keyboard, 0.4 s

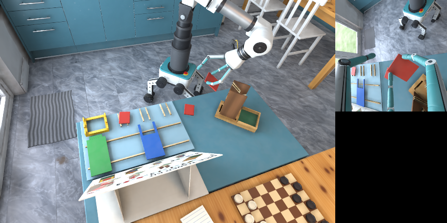R 246 655 753, -47 85 26, 80 53 -29, 80, tips 0 -60 200, 42 20 200, -29 15 200. Base. Camera 1572, 6 78 62, 100 -7 0

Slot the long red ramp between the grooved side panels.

> d17 f15 s43 i2 q2 j2 x15
